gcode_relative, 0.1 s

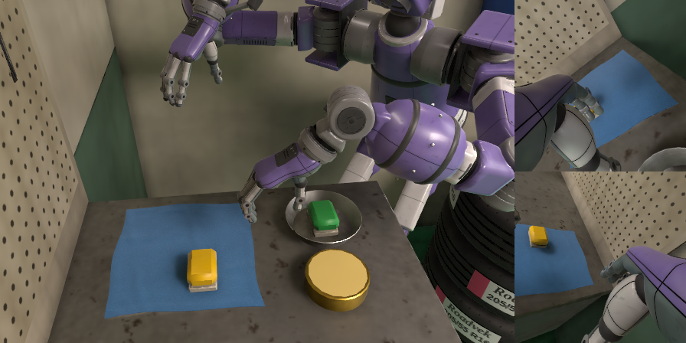R 503 -243 1077, 0 0 -100, 100 0 0, 96, tips 15 -12 123, 21 106 124, 4 106 125, -13 107 122. L 582 10 961, 2 -1 -100, -70 72 -2, 66, tips 15 -6 124, 21 -87 126, 4 -87 125, -12 -88 122. Camera 1044 343 1484, -61 -49 -62, -62 78 0

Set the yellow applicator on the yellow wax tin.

T1 G91 G1 X0.0 Y-0.1 Z0.0
T2 G91 G1 X22.1 Y-9.1 Z0.0 A-0.4 B-0.8 C0.0 S65.7
